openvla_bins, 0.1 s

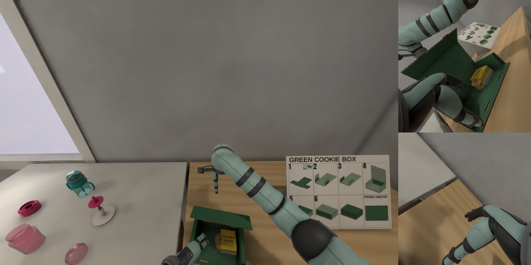R 73 224 587, 1 96 28, 3 -28 96, 81, tips 13 -10 103, 18 89 104, 3 90 105. L 2 406 446, 28 64 72, -59 70 -40, 67, tips 12 0 105, 18 -80 106, 3 -79 106. Base. Camera 1382, -2 -87 -48

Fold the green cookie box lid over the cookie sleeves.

128 131 124 128 131 130 255 128 128 128 128 128 128 128 128 128 121 133 125 124 138 136 222 128 128 128 128 128 128 128 128 128 128 128 128
